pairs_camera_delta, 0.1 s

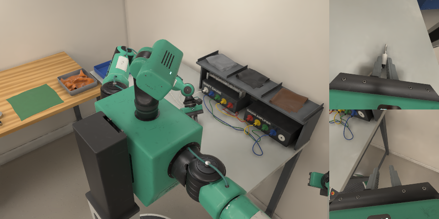R 566 273 1051, 16 26 95, 96 20 -22, 26. L 160 101 1496, 20 98 8, -94 21 -27, 13. Base. Camera 1891, 0 -77 -64

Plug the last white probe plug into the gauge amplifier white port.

R: position x=+0 y=+0 z=+0 | L: position x=+1 y=-3 z=-2 rotation rx=+0.0 ry=-0.4 rz=-0.3 grip=-12 | base forward=+0 left=+0 turn_left=+0.0
